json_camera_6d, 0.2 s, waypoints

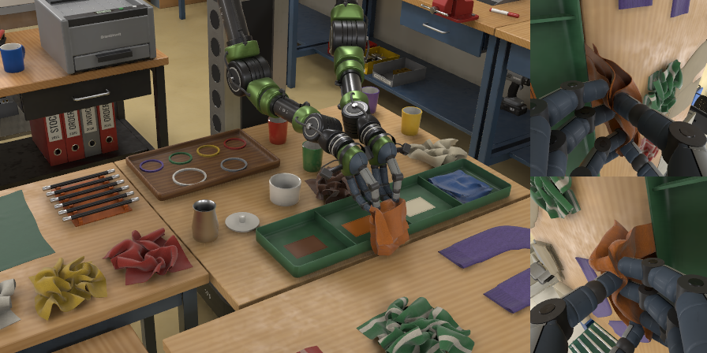R 254 66 1655, 43 89 -13, -24 26 94, 0, tips 0 -5 144, 12 8 144, -12 7 147. L 307 48 1690, 23 95 -22, 31 -29 -91, 0, tips 0 3 144, 12 -17 144, -12 -9 147. Base. Camera 1003, 1 -86 -50
{"right": {"position": [0.254, 0.066, 1.655], "rotation": [-0.870, 0.375, -0.322, -0.237, 0.255, 0.938], "gripper": 0.000, "thumb": [0.000, -0.005, 0.144], "index": [0.012, 0.008, 0.144], "middle": [-0.012, 0.007, 0.147]}, "left": {"position": [0.307, 0.048, 1.690], "rotation": [0.921, -0.141, 0.362, 0.312, -0.287, -0.905], "gripper": 0.000, "thumb": [0.000, 0.003, 0.144], "index": [0.012, -0.017, 0.144], "middle": [-0.012, -0.009, 0.147]}, "base": [0.000, 0.000, 0.000]}

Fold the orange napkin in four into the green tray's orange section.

{"right": {"position": [0.239, 0.062, 1.682], "rotation": [-0.871, 0.371, -0.323, -0.242, 0.249, 0.938], "gripper": 0.000, "thumb": [0.000, 0.010, 0.136], "index": [0.012, 0.003, 0.142], "middle": [-0.012, -0.009, 0.140]}, "left": {"position": [0.297, 0.047, 1.713], "rotation": [0.922, -0.140, 0.361, 0.307, -0.303, -0.902], "gripper": 0.000, "thumb": [0.000, -0.011, 0.137], "index": [0.012, -0.013, 0.143], "middle": [-0.012, 0.007, 0.140]}, "base": [0.000, 0.000, 0.000]}
